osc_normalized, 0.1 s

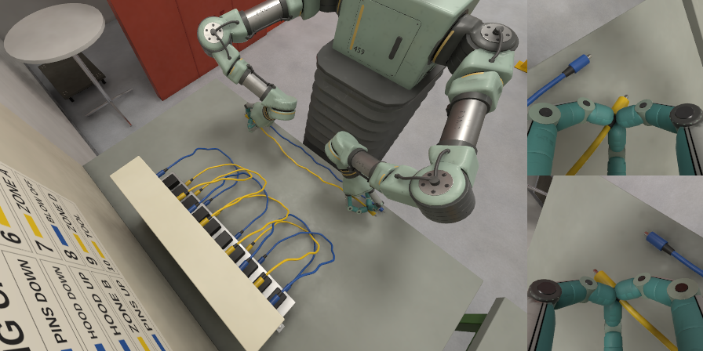R 343 -281 63, 3 -67 -74, -4 74 -67, 3, tips 0 -8 129, 10 3 133, -10 3 133. L 335 260 62, 1 67 -74, 2 74 67, 6, tips 0 10 131, 10 -5 133, -11 -4 133. Base. Camera 761 253 839, -31 -36 -88, -71 70 -3

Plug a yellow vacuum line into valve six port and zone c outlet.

[0.069, 0.002, 0.074, 0.006, -0.003, 0.137, 1.00, 0.000, 0.000, 0.000, 0.000, 0.000, 0.000, 0.000, 0.000, 0.000, 0.074, -0.062, 0.043, -0.009, -0.001, -0.137, 1.00, 0.000, -0.009, -0.004, 0.000, 0.000, 0.000, 0.000, 0.000, 0.000, 0.000, 0.000, 0.000]
